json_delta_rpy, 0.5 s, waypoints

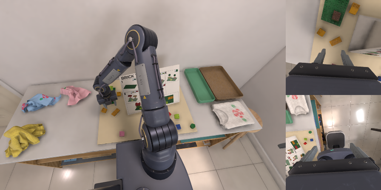R 375 32 485, 0 0 -100, 0 -100 0, 110. L -176 501 137, 0 1 -100, 98 21 0, 52. Base. Head 82 55. Camera -20 73 832, 8 57 -82, 99 -14 0

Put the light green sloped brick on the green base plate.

{"right": {"position": {"x": 0.8, "y": 0.2, "z": -0.2}}, "left": {"position": {"x": 155.0, "y": -19.4, "z": 32.0}, "rotation": {"roll": -0.2, "pitch": 0.0, "yaw": 20.7}}, "base": {"forward": 0.0, "left": -0.1, "turn_left": 0.0}}
